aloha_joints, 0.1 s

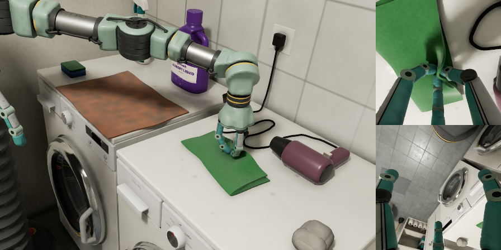R joints 108 5 -87 89 146 -116 33, 450 53 1080, 0 0 -100, 0 100 0, 142, tips 0 -82 147, 71 41 147, -71 41 147. L joints 86 45 -103 20 -108 96 38, 562 614 878, 0 6 -100, -3 100 6, 4, tips 0 8 146, 9 -6 146, -9 -6 146. Torso joints 349. Camera 1086 -34 1437, -64 58 -51, 64 77 7
[1.508, 0.786, -1.801, 0.357, -1.887, 1.679, 0.658, 0.03, 0.000, 0.008, 0.146, 0.009, -0.006, 0.146, -0.009, -0.006, 0.146, 1.886, 0.096, -1.525, 1.549, 2.554, -2.024, 0.575, 1.00, 0.000, -0.082, 0.147, 0.071, 0.041, 0.147, -0.071, 0.041, 0.147, 0.349]

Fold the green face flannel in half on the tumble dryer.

[1.535, 0.845, -1.826, 0.531, -1.941, 1.624, 0.774, 0.00, 0.000, 0.005, 0.143, 0.002, -0.001, 0.141, -0.003, -0.002, 0.142, 1.886, 0.095, -1.525, 1.549, 2.554, -2.023, 0.576, 1.00, 0.000, -0.082, 0.147, 0.071, 0.041, 0.147, -0.071, 0.041, 0.147, 0.349]
